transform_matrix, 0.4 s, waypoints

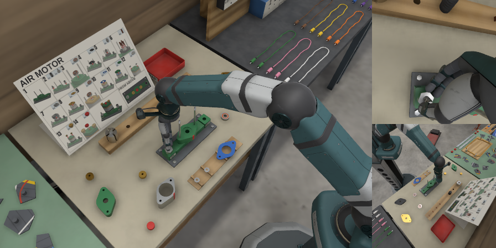R 556 -314 63, -7 59 -80, 10 -80 -60, 20, tips 16 30 124, 22 63 125, 4 67 126. Base. Camera 514 238 964, -2 -58 -82, -100 3 0
matrix: 0.992 0.101 -0.069 0.556 0.123 -0.795 0.594 -0.314 0.005 -0.598 -0.802 0.063; gripper: 0.020; thumb: 0.016 0.030 0.124; index: 0.022 0.063 0.125; middle: 0.004 0.067 0.126
base: 0.000 0.000 0.000

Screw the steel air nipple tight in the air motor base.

matrix: 0.917 0.322 -0.237 0.556 0.400 -0.733 0.550 -0.314 0.003 -0.599 -0.801 0.063; gripper: 0.030; thumb: 0.016 0.024 0.124; index: 0.022 0.069 0.125; middle: 0.004 0.073 0.125
